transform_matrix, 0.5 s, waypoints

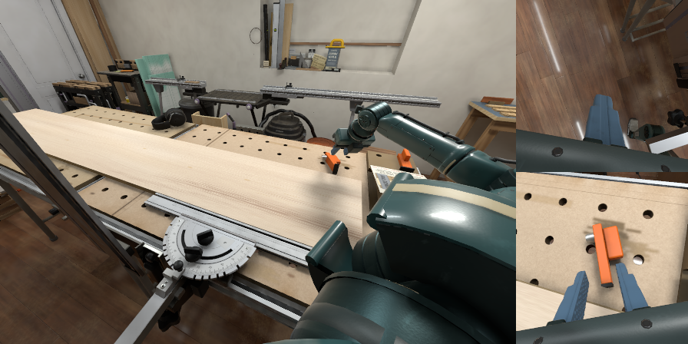R 316 -709 94, 43 -38 -82, -68 -73 -1, 36. L 436 206 166, 31 1 -95, -16 -98 -7, 0. Base. Head -45 35. Camera 91 -62 433, 58 -58 -57, -71 -71 0
right matrix: 0.598 -0.679 0.426 0.316 -0.561 -0.734 -0.382 -0.709 0.572 -0.011 -0.820 0.094; gripper: 0.036
left matrix: 0.937 -0.162 0.309 0.436 -0.175 -0.985 0.013 0.206 0.302 -0.066 -0.951 0.166; gripper: 0.000
base: 0.000 0.000 0.000
head: -0.784 0.611

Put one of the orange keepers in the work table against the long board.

right matrix: 0.605 -0.679 0.415 0.328 -0.561 -0.734 -0.383 -0.719 0.565 -0.001 -0.825 0.026
left matrix: 0.937 -0.162 0.308 0.436 -0.175 -0.985 0.013 0.206 0.301 -0.066 -0.951 0.165
